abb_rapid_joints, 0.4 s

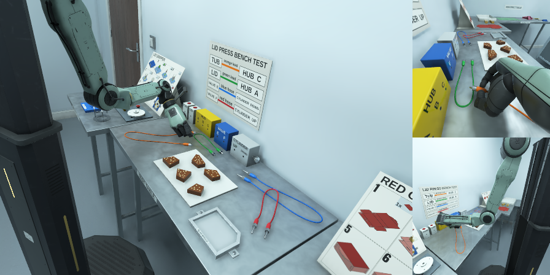R joints 4 9 77 -45 -97 149, 511 -208 26, 34 -41 -85, -79 -61 -3, 0, tips 23 41 129, 25 68 131, 8 52 78, -13 49 70. Torso joints 801. Base. Camera -461 -766 641, 79 38 -49, 48 -88 8
MoveAbsJ [3.6,9.3,77.4,-44.9,-97.1,148.8], vmax, fine, tool0;
g_MoveTo 0.0;
Set_thumb [22.6,41.2,128.6];
Set_index [25.0,68.1,130.6];
Set_middle [8.1,52.2,78.4];
Set_ring [-13.3,49.5,70.4];
Set_torso [801.0];
Set_base [0.0,0.0,0.0];

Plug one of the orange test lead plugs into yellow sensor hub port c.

MoveAbsJ [7.4,2.6,88.2,-42.6,-85.4,134.2], vmax, fine, tool0;
Set_thumb [23.1,46.2,126.0];
Set_index [25.5,63.6,128.0];
Set_middle [8.1,53.7,75.7];
Set_ring [-13.3,51.3,67.8];
